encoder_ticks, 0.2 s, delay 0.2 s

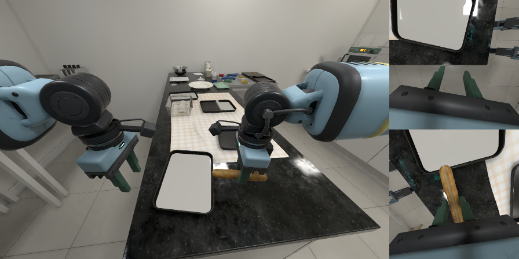R joints 146 34 -107 114 -69 81 -9, 435 -129 99, 0 0 -100, 99 -11 0, 27. L joints 142 46 -97 122 111 -85 -22, 407 161 122, -1 -10 -100, -99 11 0, 45. Torso joints 387. Base. Head 0 35. Camera 209 0 407, 82 0 -57, 0 -100 0
3712,2437,834,3349,1259,2969,1949,27,3666,2571,946,3431,3314,1081,1801,45,387,0,0,2048,2049,2447

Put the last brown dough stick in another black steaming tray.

3666,2328,831,3282,1239,2928,1981,26,3664,2571,945,3431,3313,1082,1801,45,388,0,0,2048,2050,2447
